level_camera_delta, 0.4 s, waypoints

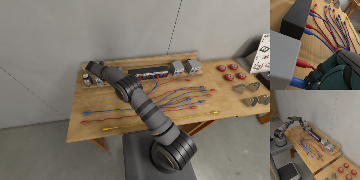R -133 645 512, -4 96 28, 97 10 -23, 0, tips 10 31 104, 20 43 106, 5 46 106. Base. Head -9 55. Camera 1554, 0 82 58, 100 0 0

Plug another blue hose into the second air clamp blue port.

R498502513501498501501t503506498i499497499m499494497 B501500500 E500500
